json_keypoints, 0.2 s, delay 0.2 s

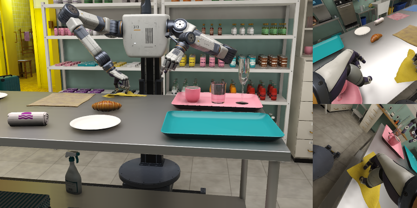R 378 -82 916, 1 1 -100, -7 100 1, 14, tips 14 27 124, 15 69 125, 7 43 71, -9 41 63, -22 40 57. L 470 176 1052, -7 -42 -90, -98 18 -1, 32, tips 15 -15 124, 15 -79 125, 6 -43 75, -10 -40 66, -21 -39 59. Base. Camera 2134 417 1288, -96 -16 -24, -17 99 -1
{"right": {"points": [376.7, -82.6, 1035.7, 378.9, -98.6, 915.6, 376.4, -64.9, 915.8], "thumb": [13.7, 27.2, 124.0], "index": [15.4, 68.9, 124.7], "middle": [6.7, 43.1, 71.2], "ring": [-9.5, 40.6, 63.3], "little": [-21.5, 39.8, 57.4]}, "left": {"points": [478.8, 226.8, 1160.2, 444.8, 180.9, 1051.5, 495.8, 171.7, 1051.7], "thumb": [14.8, -14.5, 124.0], "index": [15.2, -79.5, 125.1], "middle": [5.7, -43.2, 74.5], "ring": [-9.8, -40.5, 65.8], "little": [-21.3, -39.3, 59.3]}, "base": [0.0, 0.0, 0.000]}

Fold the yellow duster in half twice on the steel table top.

{"right": {"points": [371.2, -85.1, 1031.7, 372.6, -102.3, 911.6, 369.5, -67.0, 911.7], "thumb": [15.2, 26.2, 124.3], "index": [15.6, 68.4, 124.9], "middle": [6.7, 43.1, 72.4], "ring": [-9.5, 40.7, 64.0], "little": [-21.5, 38.8, 58.5]}, "left": {"points": [479.4, 226.5, 1160.1, 445.5, 180.7, 1051.4, 496.3, 171.6, 1051.6], "thumb": [14.9, -14.4, 124.0], "index": [14.4, -79.4, 125.0], "middle": [5.7, -43.2, 74.6], "ring": [-9.8, -40.5, 65.9], "little": [-21.0, -39.3, 59.4]}, "base": [0.0, -0.2, 0.000]}
